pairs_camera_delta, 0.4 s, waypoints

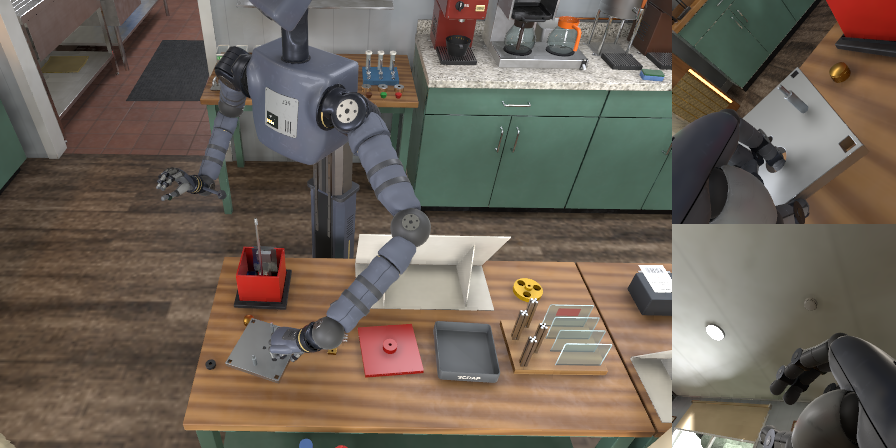R -543 -101 1626, -49 55 -67, 5 -75 -65, 26, tips 15 26 124, 24 68 125, 7 67 125, -10 40 66, -21 40 59. L -129 338 1334, -12 72 69, 90 37 -22, 14, tips 17 -28 124, 15 -68 125, 6 -45 63, -10 -43 56, -22 -42 51. Base. Camera 2000, 1 -76 -65

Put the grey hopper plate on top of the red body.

R: position x=+0 y=+0 z=+0 grip=+1 thumb thumb_x=+0 thumb_y=+0 thumb_z=+0 index index_x=+0 index_y=+0 index_z=+0 middle middle_x=+0 middle_y=+0 middle_z=+0 ring ring_x=+0 ring_y=+1 ring_z=+0 little little_x=+0 little_y=+0 little_z=+0 | L: position x=-5 y=-32 z=-8 rotation rx=+0.3 ry=-3.1 rz=-1.7 grip=-14 thumb thumb_x=+3 thumb_y=-36 thumb_z=-16 index index_x=+8 index_y=+38 index_z=-18 middle middle_x=+0 middle_y=+1 middle_z=+0 ring ring_x=+0 ring_y=+1 ring_z=+0 little little_x=+1 little_y=+0 little_z=+0 | base forward=+0 left=+0 turn_left=+0.0
